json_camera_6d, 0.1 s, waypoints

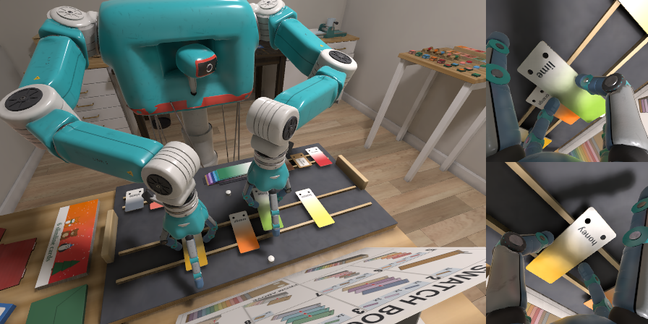R -110 173 498, 0 76 65, 95 -21 23, 45, tips 0 -29 123, 91 0 113, 0 29 123, -96 0 108. L 53 92 529, 1 76 65, 98 -13 13, 30, tips 0 22 123, 80 0 120, 0 -22 123, -81 0 119. Base. Camera 495, -1 -76 -65
{"right": {"position": [-0.110, 0.173, 0.498], "rotation": [-0.312, -0.621, 0.719, 0.950, -0.206, 0.235], "gripper": 0.045, "thumb": [0.000, -0.029, 0.123], "index": [0.091, 0.000, 0.113], "middle": [0.000, 0.029, 0.123], "ring": [-0.096, 0.000, 0.108]}, "left": {"position": [0.053, 0.092, 0.529], "rotation": [-0.183, -0.640, 0.746, 0.983, -0.128, 0.132], "gripper": 0.030, "thumb": [0.000, 0.022, 0.123], "index": [0.080, 0.000, 0.120], "middle": [0.000, -0.022, 0.123], "ring": [-0.081, 0.000, 0.119]}, "base": [0.000, 0.000, 0.000]}

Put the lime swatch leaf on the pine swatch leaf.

{"right": {"position": [-0.110, 0.173, 0.497], "rotation": [-0.301, -0.621, 0.724, 0.954, -0.197, 0.227], "gripper": 0.045, "thumb": [0.000, -0.029, 0.123], "index": [0.094, 0.000, 0.110], "middle": [0.000, 0.029, 0.123], "ring": [-0.095, 0.000, 0.109]}, "left": {"position": [0.036, 0.052, 0.554], "rotation": [0.190, -0.641, 0.744, 0.982, 0.116, -0.151], "gripper": 0.016, "thumb": [0.000, 0.014, 0.119], "index": [0.075, 0.000, 0.122], "middle": [0.000, -0.010, 0.118], "ring": [-0.079, 0.000, 0.121]}, "base": [0.000, 0.000, 0.000]}
